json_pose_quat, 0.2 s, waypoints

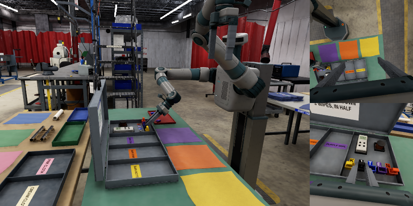R 650 13 61, 71 0 -71, 0 -100 0, 24. L 459 562 527, 0 0 -100, 0 100 0, 128. Base. Camera 862 1320 537, -19 -95 -24, -98 19 2
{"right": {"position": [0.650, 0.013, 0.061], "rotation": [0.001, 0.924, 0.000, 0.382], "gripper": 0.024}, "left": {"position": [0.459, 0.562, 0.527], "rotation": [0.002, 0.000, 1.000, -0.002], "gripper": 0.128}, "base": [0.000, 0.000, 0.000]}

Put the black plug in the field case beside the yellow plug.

{"right": {"position": [0.652, 0.013, 0.057], "rotation": [-0.002, 0.926, -0.001, 0.378], "gripper": 0.020}, "left": {"position": [0.459, 0.562, 0.526], "rotation": [0.001, 0.000, 1.000, -0.001]}}
